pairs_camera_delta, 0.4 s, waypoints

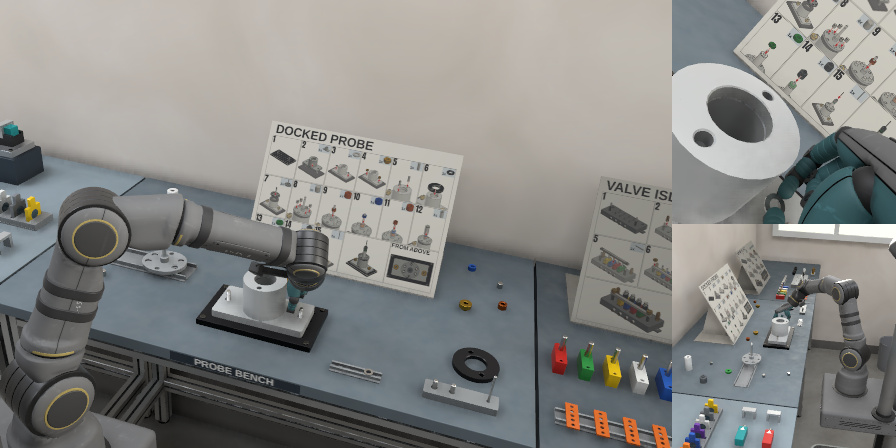R -78 151 1156, -23 84 50, 20 -46 87, 4, tips 15 26 90, 15 49 91, 5 37 56. Base. Camera 1592, 9 -87 -48

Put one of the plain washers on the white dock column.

position x=+17 y=-6 z=-9 grip=-3 thumb thumb_x=+0 thumb_y=+2 thumb_z=-1 index index_x=+0 index_y=-2 index_z=+0 middle middle_x=+0 middle_y=+0 middle_z=+1 | base forward=+0 left=+0 turn_left=+0.0
